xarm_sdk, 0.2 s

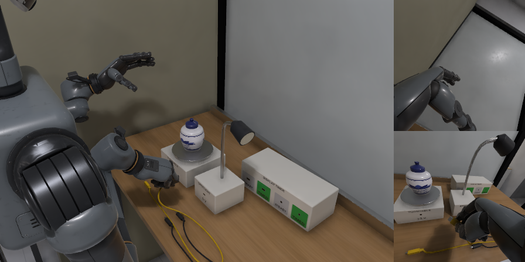R 372 80 102, 21 36 -91, 84 -54 -1, 0, tips 20 51 118, 25 69 127, 6 67 127, -12 33 68. L 432 279 356, 58 -81 -5, -71 -48 -51, 96, tips 17 13 122, 29 -106 123, 6 -107 125, -18 -107 121. Base. Camera 13 -675 766, 46 72 -52, 83 -55 -2
right.set_servo_cartesian([371.6, 79.7, 101.9, -179.2, -24.7, 57.3])
right.set_gripper_position(1)
right.move_thumb(20.2, 51.4, 118.2)
right.move_index(25.5, 69.1, 127.1)
right.move_middle(5.6, 66.9, 126.7)
right.move_ring(-12.4, 32.9, 68.0)
left.set_servo_cartesian([432.1, 279.0, 356.0, -95.7, -58.8, -139.6])
left.set_gripper_position(850)
left.move_thumb(16.9, 12.7, 122.0)
left.move_index(29.1, -106.0, 123.5)
left.move_middle(5.6, -106.9, 124.6)
left.move_ring(-18.0, -107.0, 121.0)
base.move(0.0, 0.0, 0.0)

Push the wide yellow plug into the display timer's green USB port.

right.set_servo_cartesian([369.1, 54.1, 107.7, -172.2, -27.5, 48.4])
right.set_gripper_position(0)
right.move_thumb(21.7, 62.6, 112.0)
right.move_index(24.6, 60.4, 125.5)
right.move_middle(5.6, 58.2, 123.7)
right.move_ring(-12.2, 33.0, 68.0)
left.set_servo_cartesian([432.2, 278.7, 356.0, -95.9, -58.9, -139.3])
left.move_thumb(16.8, 12.6, 122.0)
left.move_index(29.1, -105.9, 123.5)
